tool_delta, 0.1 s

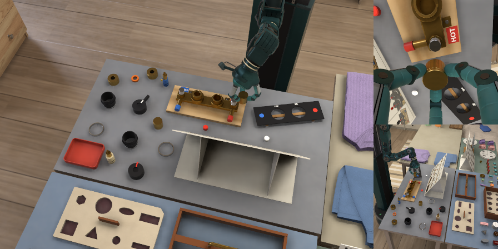R 168 1201 864, 1 100 0, 85 -1 52, 31, tips 0 -24 152, 20 12 152, -20 12 152. Base. Camera 1321, -3 85 53, 100 3 0

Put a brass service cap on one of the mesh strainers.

R525486511501501501485t500512495i486489493m514490493
